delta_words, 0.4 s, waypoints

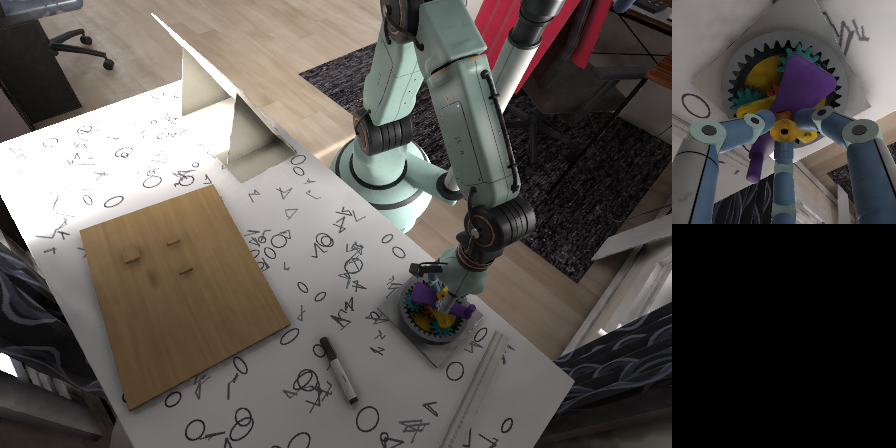R 280 666 324, 0 100 0, 41 0 91, 20, tips 0 -17 146, 17 9 146, -15 8 146. Base. Camera 753, 7 80 59, 100 -9 0

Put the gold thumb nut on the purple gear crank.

R down 2 cw 26 close 15t500511495i487493493m512492493 B500500500
